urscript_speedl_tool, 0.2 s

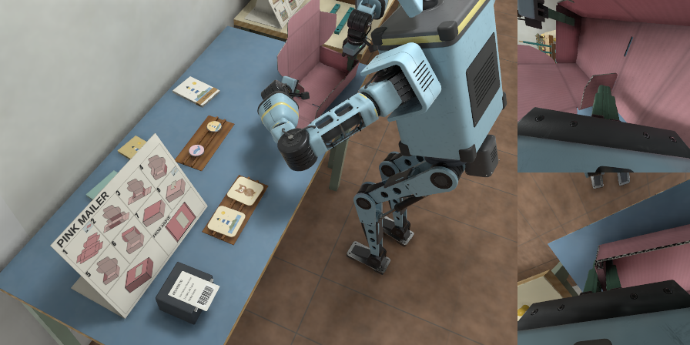R 367 1201 1551, -1 100 1, -58 0 -82, 9. L 136 1185 1376, 41 58 71, -29 82 -50, 0. Base. Camera 2041, 0 77 64, 100 0 0

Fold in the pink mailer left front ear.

speedl(in_tool([0.000, 0.000, 0.000, 0.00, 0.00, 0.00]), a=5) # right
rq_move(244) # right
speedl(in_tool([0.072, 0.040, -0.109, 0.01, 0.15, 0.11]), a=5) # left
rq_move(255) # left
set_base([0.000, 0.000, 0.00])
